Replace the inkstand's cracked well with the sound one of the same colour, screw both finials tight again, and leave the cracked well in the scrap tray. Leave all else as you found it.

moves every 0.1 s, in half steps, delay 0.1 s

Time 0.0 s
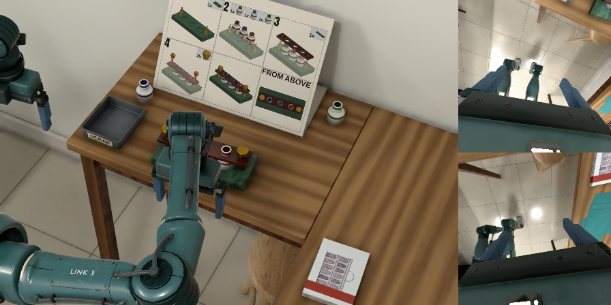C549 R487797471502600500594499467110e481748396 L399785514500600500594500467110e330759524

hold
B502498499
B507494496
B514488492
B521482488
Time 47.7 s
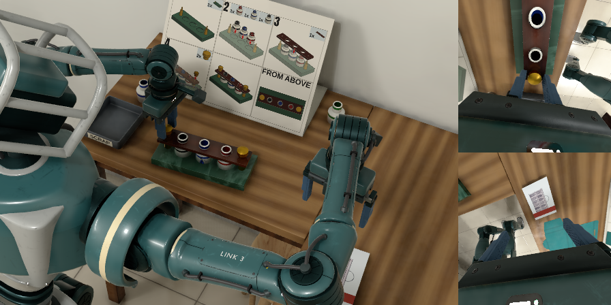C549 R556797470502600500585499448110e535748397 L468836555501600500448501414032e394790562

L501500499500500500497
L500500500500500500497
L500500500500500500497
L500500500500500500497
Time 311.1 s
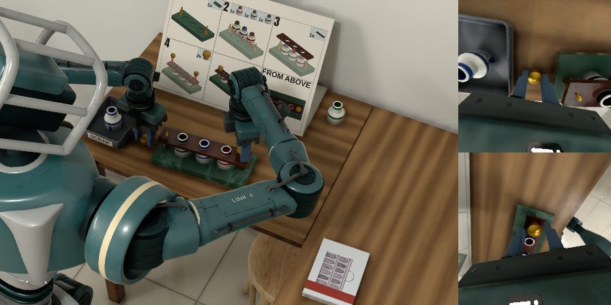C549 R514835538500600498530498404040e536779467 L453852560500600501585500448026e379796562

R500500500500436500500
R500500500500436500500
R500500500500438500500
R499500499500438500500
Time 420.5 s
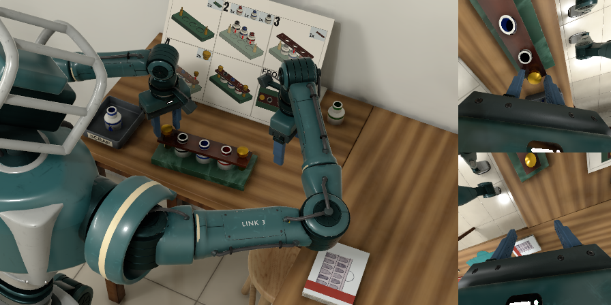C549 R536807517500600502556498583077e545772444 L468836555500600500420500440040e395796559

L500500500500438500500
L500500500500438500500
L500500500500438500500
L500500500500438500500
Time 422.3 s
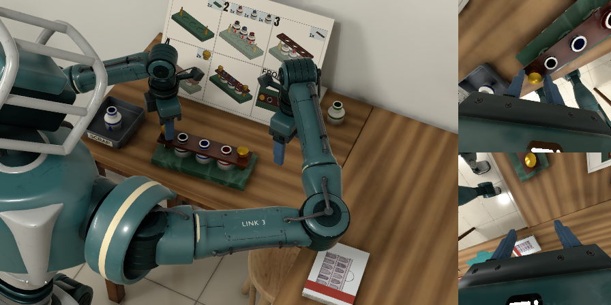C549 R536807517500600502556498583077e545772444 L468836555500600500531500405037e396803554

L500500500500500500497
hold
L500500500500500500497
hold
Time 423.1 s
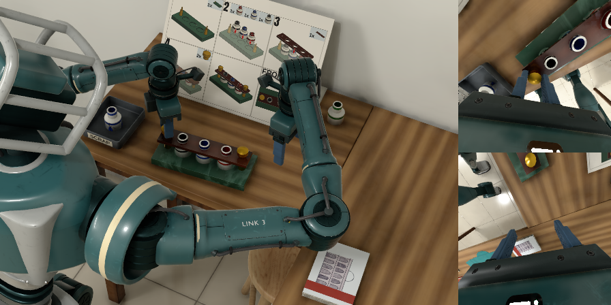C549 R536807517500600502556498583077e545772444 L468836555500600500531500405026e396803554

L500500500500500500497
hold
L500500500500500500497
L500500500500500500497
hold
L500500500500500500497
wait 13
L500500500500512500500
L500500500500540500500
L500500500500562500500
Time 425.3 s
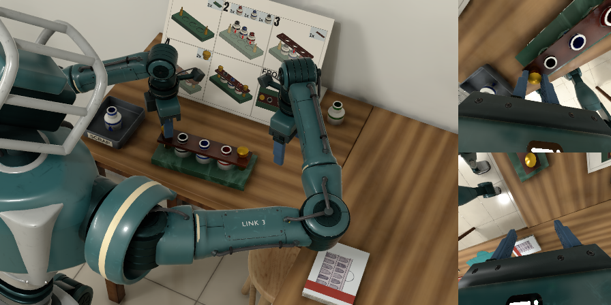C549 R536807517500600502556498583077e545772444 L468836555500600500518500402026e396802555

L500500500500572500500
L500500500500574500500
L500500500500574500500
L500500500500572500500
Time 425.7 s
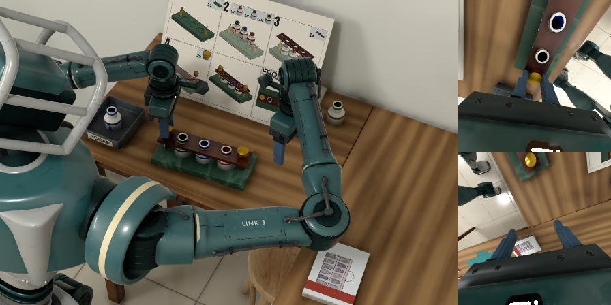C549 R536807517500600502556498583077e545772444 L468836555500600500465500406026e395799557

L500500500500572500500
L500500500500572500500
L500500500500574500500
L500500500500574500500
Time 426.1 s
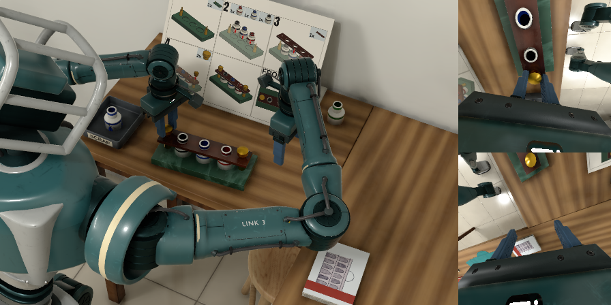C549 R536807517500600502556498583077e545772444 L468836555500600500422500438026e395796559

L500500500500572500500
L500500500500572500500
L500500500500574500500
L500500500500574500500
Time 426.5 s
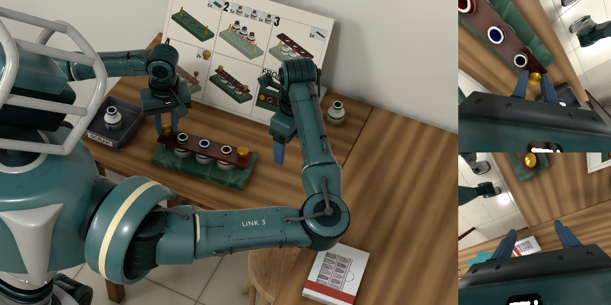C549 R536807517500600502556498583077e545772444 L468836555500600500401500487026e394793560

L500500500500574500500
L500500500500572500500
L500500500500572500500
L500500500500562500500
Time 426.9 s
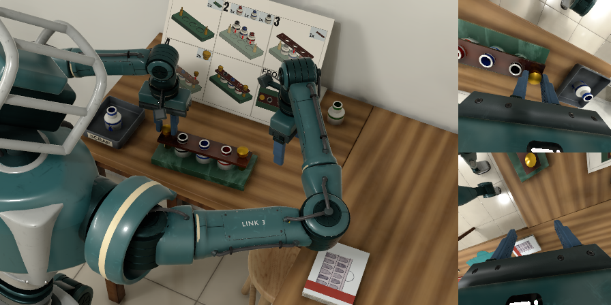C549 R536807517500600502556498583077e545772444 L469836555500600500408500540026e394791561

L500500500500534500500
hold
hold
L500500500500500500514e500512494
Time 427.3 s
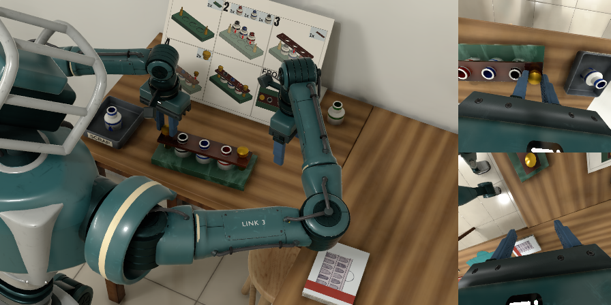C549 R536807517500600502556498583077e545772444 L469836555500600500415500553026e394790561

hold
hold
hold
hold
hold
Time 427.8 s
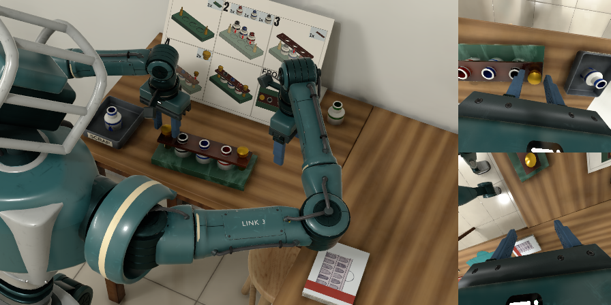C549 R536807517500600502556498583077e545772444 L469836555500600500415500553040e394792560

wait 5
L500500500500500500497
hold
L500500500500500500497
hold
L500500500500500500497
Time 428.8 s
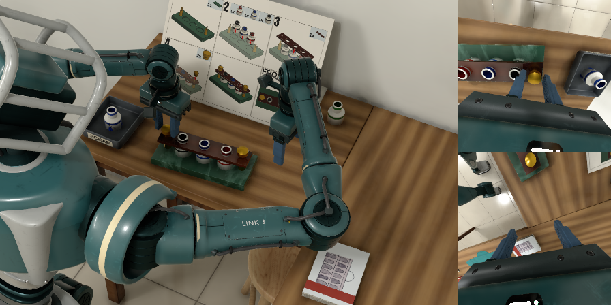C549 R536807517500600502556498583077e545772444 L469836555500600500415500553034e394792560

hold
L500500500500500500497
hold
L500500500500500500497
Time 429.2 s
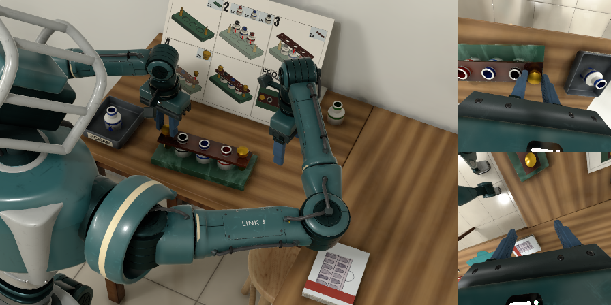C549 R536807517500600502556498583077e545772444 L469836555500600500415500553028e394792560

hold
L500500500500500500497
hold
L500500500500500500497
L500500500500500500497
hold
L500500500500500500497
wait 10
L500500500500504500500
L500500500500516500500
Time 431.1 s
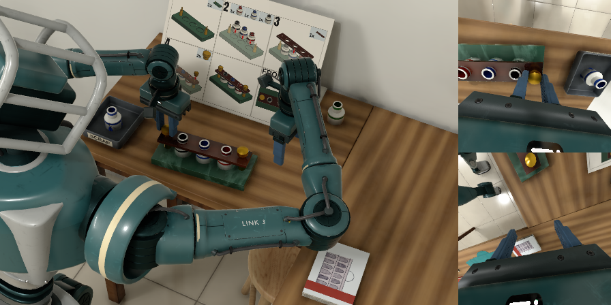C549 R536807517500600502556498583077e545772444 L469836555500600500416500554026e394792560

L500500500500528500500
L500500500500532500500
L500500500500532500500
L500500500500530500500
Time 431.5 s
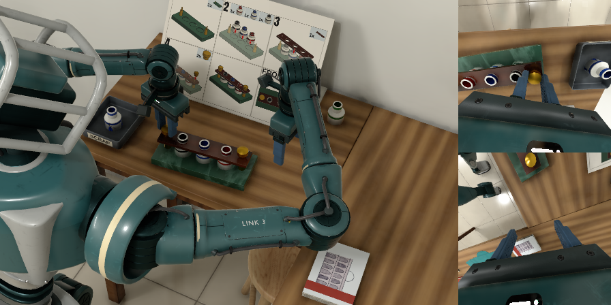C549 R536807517500600502556498583077e545772444 L469836555500600500430500571026e394791561

L500500500500530500500
L500500500500532500500
L500500500500532500500
L500500500500530500500
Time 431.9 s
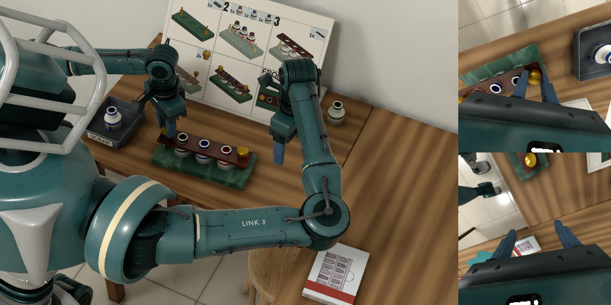C549 R536807517500600502556498583077e545772444 L469836555500600500448500585026e394790561

L500500500500530500500
L500500500500532500500
L500500500500526500500
L500500500500514500500
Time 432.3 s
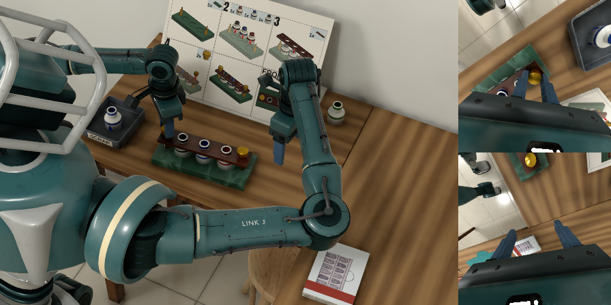C549 R536807517500600502556498583077e545772444 L469836555500600500467500595026e394789561

hold
hold
L500500500500500500515
hold
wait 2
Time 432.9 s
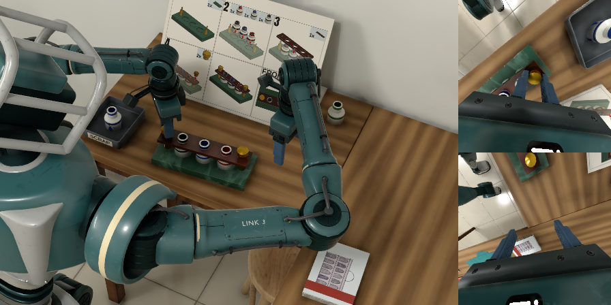C549 R536807517500600502556498583077e545772444 L469836555500600500470500595026e394789561

hold
hold
hold
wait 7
L500500500500490500500
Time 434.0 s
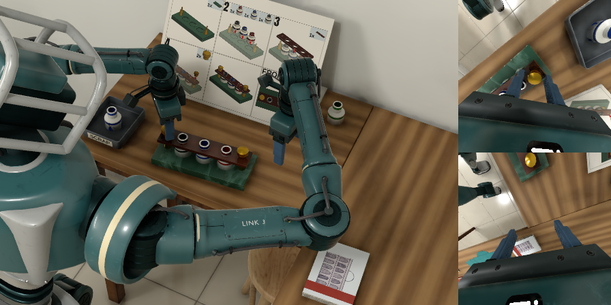C549 R536807517500600502556498583077e545772444 L469836555500600500469500595041e394789561

L500500500500466500500
L500500500500446500500
L500500500500438500500
L500500500500438500500
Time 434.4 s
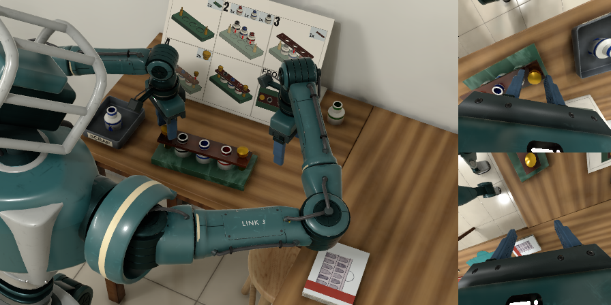C549 R536807517500600502556498583077e545772444 L469836555500600500439500580041e394790561

L500500500500438500500
L500500500500438500500
L500500500500438500500
L499502499500438500500
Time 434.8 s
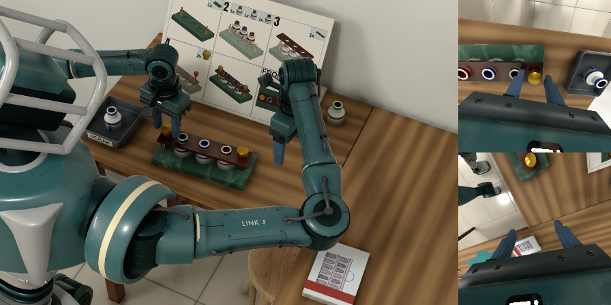C549 R536807517500600502556498583077e545772444 L469836555500600500410500544041e394793560

L500502500500438500500
L500500500500438500500
L500500500500438500500
L500500500500438500500
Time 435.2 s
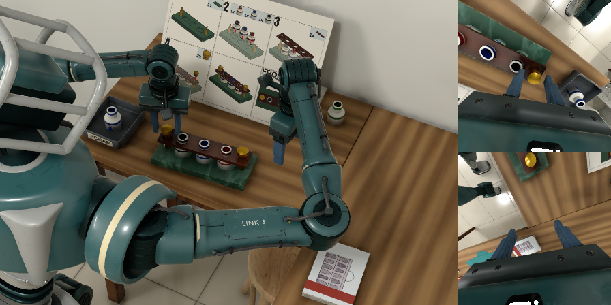C549 R536807517500600502556498583077e545772444 L468836555500600500400500499041e395795559

L500500500500438500500
L500500500500438500500
L500500500500438500500
L500500500500438500500
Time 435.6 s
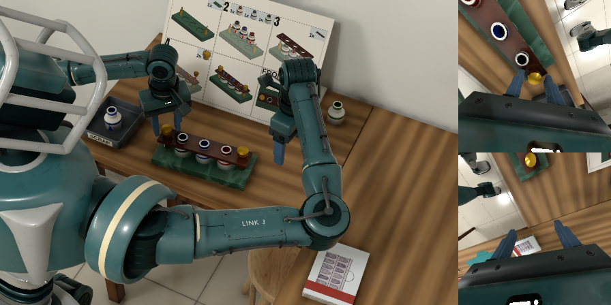C549 R536807517500600502556498583077e545772444 L468836555500600500411500455041e395798557

L500500500500438500500
L499500499500438500500
L501500499500438500500
L501500499500438500500
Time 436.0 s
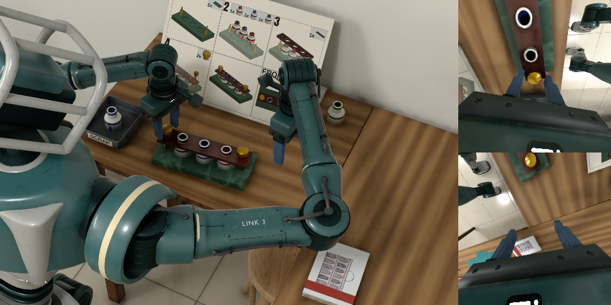C549 R536807517500600502556498583077e545772444 L468836555501600500446500416041e396801556

L500500500500436500500
L499500501500438500500
L500500500500438500500
L500500500501438501500
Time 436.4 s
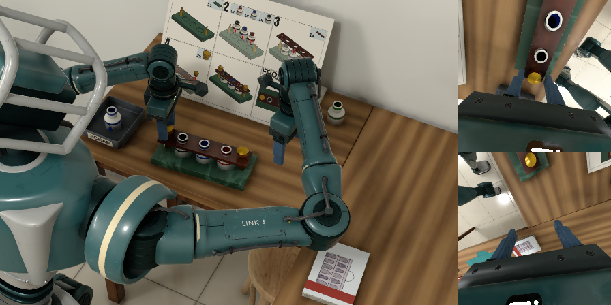C549 R536807517500600502556498583077e545772444 L468836555501600500484500401041e397804554

L500500500500438500500
L500500500500438500500
L500500500500448500500
L500500500500470500500
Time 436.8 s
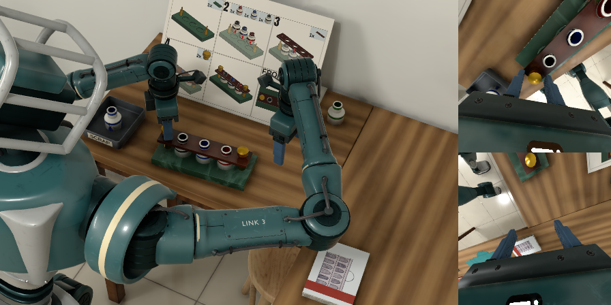C549 R536807517500600502556498583077e545772444 L468836555500600500527500404041e398807551

hold
L500500500
hold
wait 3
L500500500500500500497
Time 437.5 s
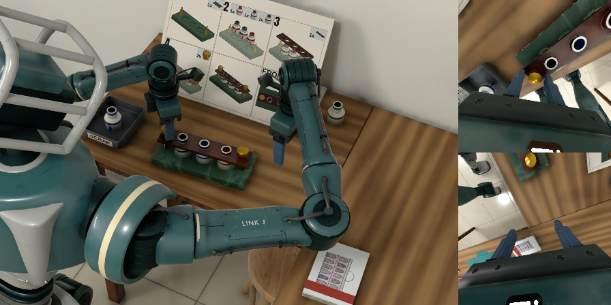C549 R536807517500600502556498583077e545772444 L468836555500600500531500405041e398807551

hold
L500500500500500500497
hold
L500500500500500500497
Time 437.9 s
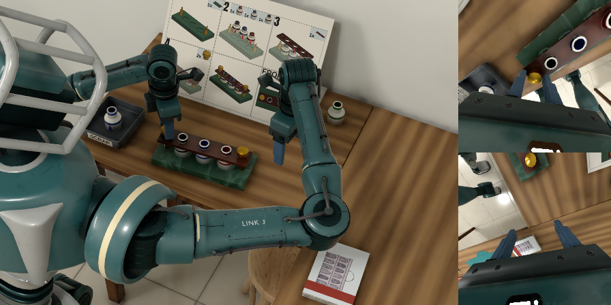C549 R536807517500600502556498583077e545772444 L468836555500600500531500405035e398807551

hold
L500500500500500500497
hold
L500500500500500500497
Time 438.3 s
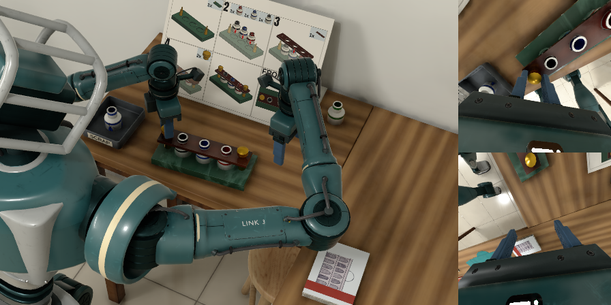C549 R536807517500600502556498583077e545772444 L468836555500600500531500405029e398807551

hold
L500500500500500500497
hold
L500500500500500500497
L500500500500500500497
L500500500500500500497
hold
hold
L500500500500500500497
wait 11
L500500500500514500500
L500500500500544500500
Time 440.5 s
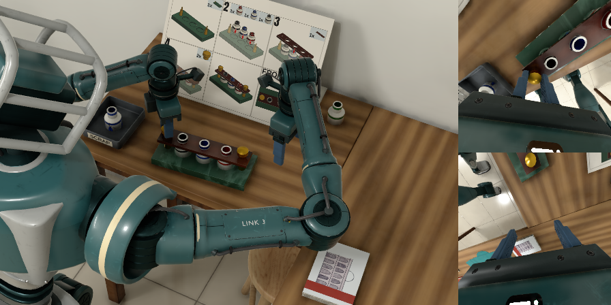C549 R536807517500600502556498583077e545772444 L468836555500600500530500405026e398807551

L500500500500568500500
L500500500500578500500
L500500500500580500500
L500500500500582500500
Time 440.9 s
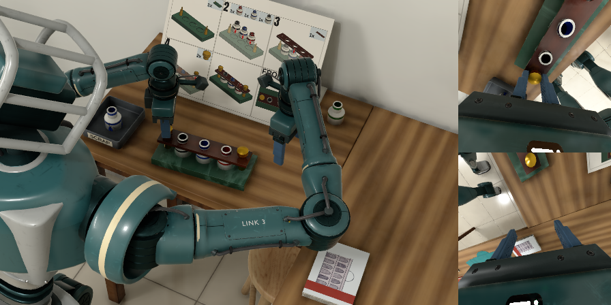C549 R536807517500600502556498583077e545772444 L468836555501600500481500402026e396803554

L500500500500582500500
L500500500500580500500
L500500500500580500500
L500500500500580500500
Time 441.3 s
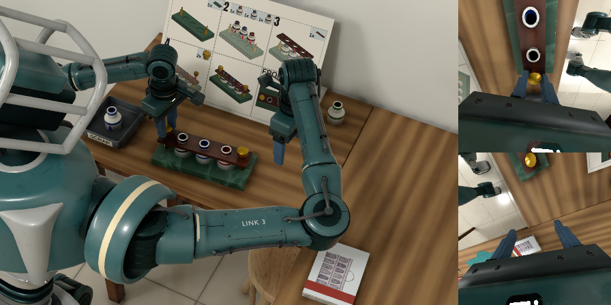C549 R536807517500600502556498583077e545772444 L468836555501600500429500430026e395800556

L500500500501580501500
L500500500501580501500
L500500500500580500500
L500500500500582500500
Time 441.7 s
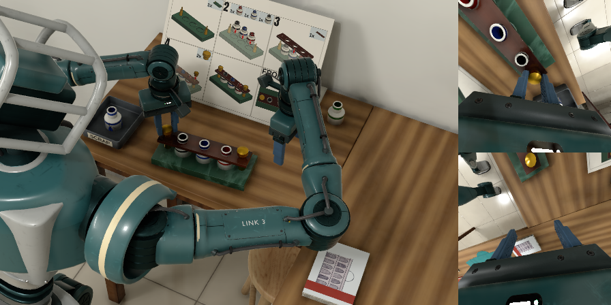C549 R536807517500600502556498583077e545772444 L468836555500600500402500482026e395796558

L500500500500582500500
L500500500500580500500
L500500500500580500500
L500500500500580500500
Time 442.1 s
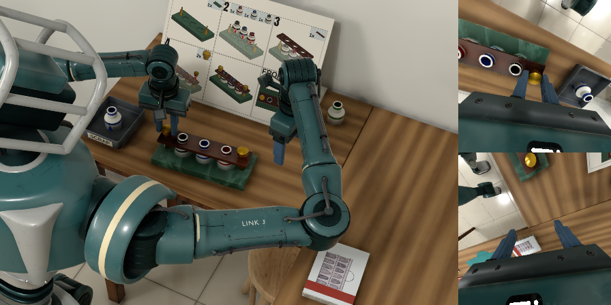C549 R536807517500600502556498583077e545772444 L469836555500600500409500541026e394793560

L500500500500580500500
L500500500500582500500
L500500500500580500500
L500500500501568501500
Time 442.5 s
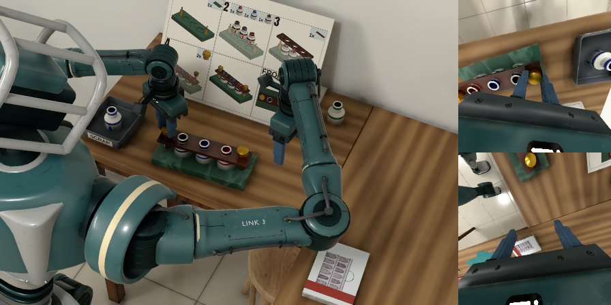C549 R536807517500600502556498583077e545772444 L469836555500600500448500585026e394790561

L500500500501538501500
L500500500500512500500
hold
hold
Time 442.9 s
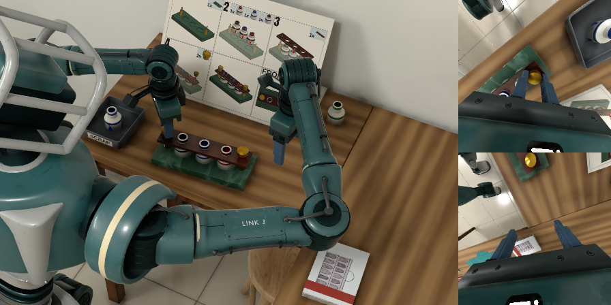C549 R536807517500600502556498583077e545772444 L469836555500600500470500595026e394790561

L500500500500500500515
hold
hold
hold
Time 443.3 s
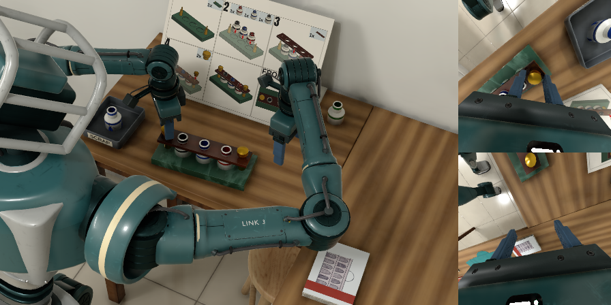C549 R536807517500600502556498583077e545772444 L469836555500600500470500595041e394790561

hold
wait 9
L500500500500490500500
L500500500500466500500
L500500500500446500500
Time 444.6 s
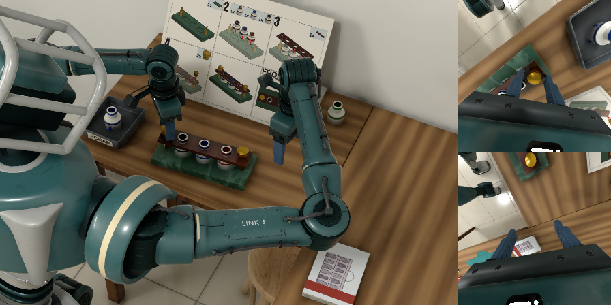C549 R536807517500600502556498583077e545772444 L469836555500600500455500589041e394790561

L500500500500438500500
L500500500500438500500
L500500500500438500500
L500500500500438500500
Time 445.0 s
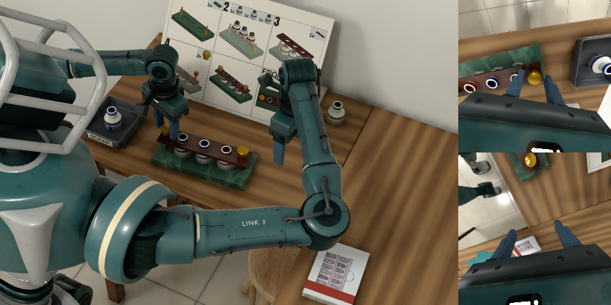C549 R536807517500600502556498583077e545772444 L469836555500600500423500564041e394792560

L500500500500438500500
L500500500500438500500
L501500499500438500500
L501500499500438500500
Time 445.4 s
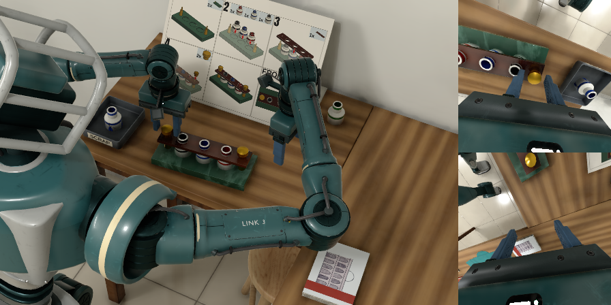C549 R536807517500600502556498583077e545772444 L469836555500600500401500517041e395795559

L500500500501438499500
L500500500500438500500
L500500500500438500500
L500500500500438500500
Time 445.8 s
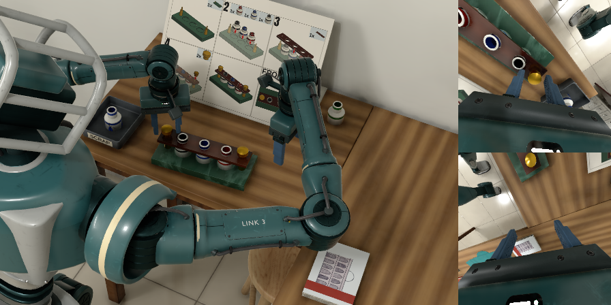C549 R536807517500600502556498583077e545772444 L468836555500600500403500476041e395798558

L500500500500438500500
L500500500500436500500
L500500500500438500500
L500500500500438500500
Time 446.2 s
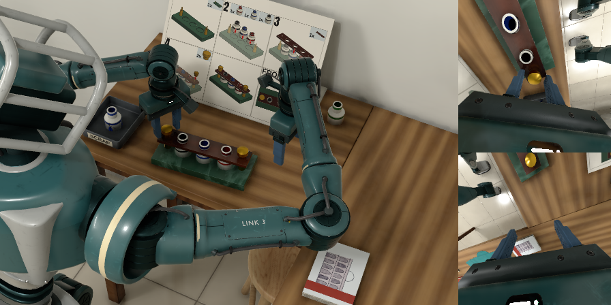C549 R536807517500600502556498583077e545772444 L468836555500600500424500435041e396800556

L500502500500438500500
L500500500500438500500
L500500500500438500500
L500500500500438500500
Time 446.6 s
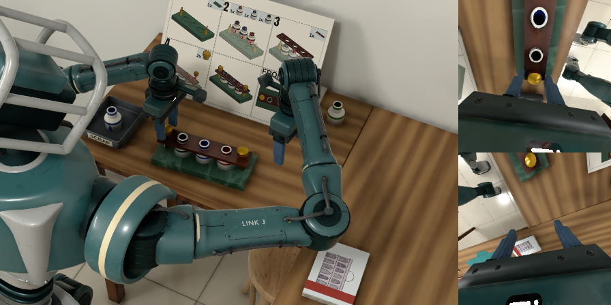C549 R536807517500600502556498583077e545772444 L468836555501600500461500408041e396803554

L500500500500438500500
L500500500500438500500
L497500500500438500500
L499500501500436500500
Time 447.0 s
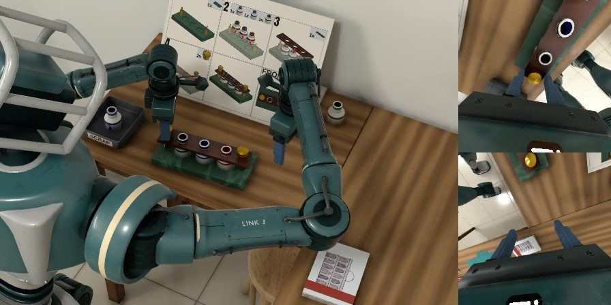C549 R536807517500600502556498583077e545772444 L468836555500600500506500400041e397807552

L500500500500448500500
L501500499500472500500
hold
hold
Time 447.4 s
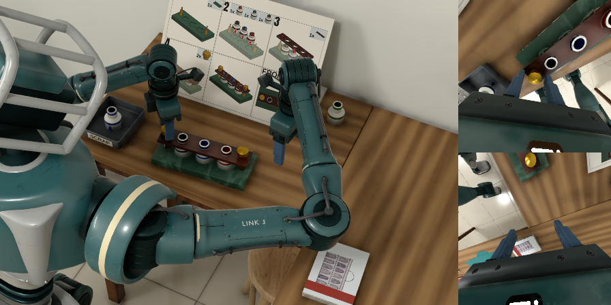C549 R536807517500600502556498583077e545772444 L468836555501600500530500405041e398808550

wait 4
L500500500500500500497
hold
L500500500500500500497
L500500500500500500497
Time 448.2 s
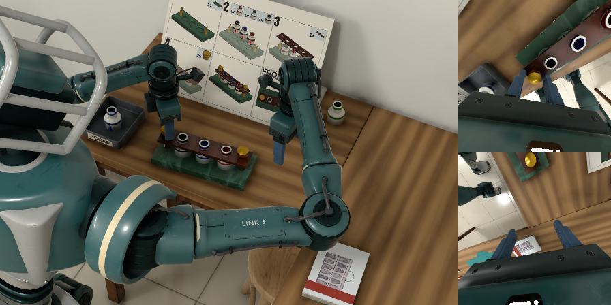C549 R536807517500600502556498583077e545772444 L468836555501600500530500405037e398808550

hold
L500500500500500500497
hold
L500500500500500500497
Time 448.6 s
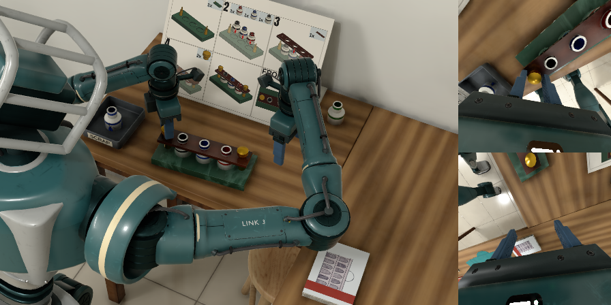C549 R536807517500600502556498583077e545772444 L468836555501600500530500405032e398808550

hold
L500500500500500500497
hold
L500500500500500500497
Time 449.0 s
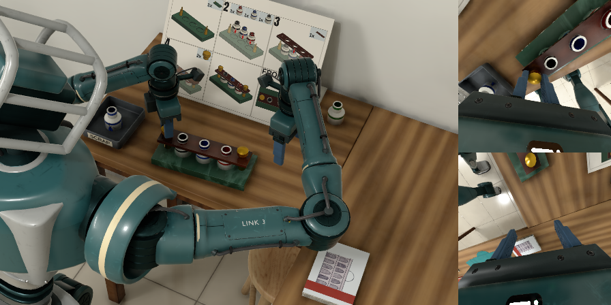C549 R536807517500600502556498583077e545772444 L468836555500600500530500405026e398808550

hold
L500500500500500500497
L500500500500500500497
L500500500500500500497
hold
hold
L500500500500500500497
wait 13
L500500500500512500500
L500500500500542500500
L500500500500570500500
L500500500500580500500
